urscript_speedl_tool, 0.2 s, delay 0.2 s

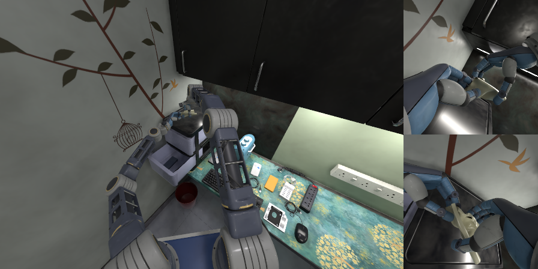R -92 477 772, 0 100 0, -44 0 90, 54, tips 12 6 105, 18 72 105, 3 73 105, -11 71 102. L -123 485 752, 96 1 27, 25 29 -92, 0, tips 15 -38 102, 18 -50 106, 3 -47 104, -11 -43 102. Camera 999, 0 65 76, 100 0 0

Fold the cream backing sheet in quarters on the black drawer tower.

speedl(in_tool([-0.003, -0.001, 0.003, 0.01, 0.00, 0.04]), a=5) # right
rq_move(120) # right
set_thumb([-0.001, 0.019, -0.002]) # right
set_index([0.000, -0.010, 0.000]) # right
set_middle([0.000, 0.005, 0.000]) # right
set_ring([0.000, -0.021, 0.000]) # right
speedl(in_tool([0.000, 0.000, 0.000, 0.00, 0.00, 0.00]), a=5) # left
rq_move(255) # left
set_thumb([0.000, 0.000, 0.000]) # left
set_index([0.000, 0.000, 0.000]) # left
set_middle([0.000, 0.000, 0.000]) # left
set_ring([0.000, 0.000, 0.000]) # left
